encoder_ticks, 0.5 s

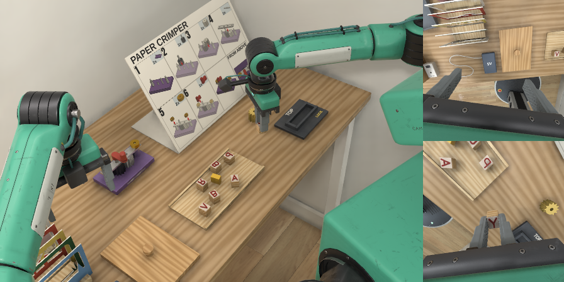R joints 89 30 -91 91 89 -89 -13, 626 -116 115, 0 0 -100, 96 -27 0, 19. L joints 112 68 -93 106 -77 105 -140, 519 399 296, 0 0 -100, 0 -100 0, 110. Torso joints 584. Camera -141 503 1013, 62 -37 -70, -57 -82 -6
3056,2387,1016,3083,3058,1039,1899,19,3326,2817,993,3255,1176,3238,455,110,584

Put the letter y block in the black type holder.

3056,2448,1010,3082,3060,1046,2069,16,3326,2816,993,3254,1176,3239,455,110,583
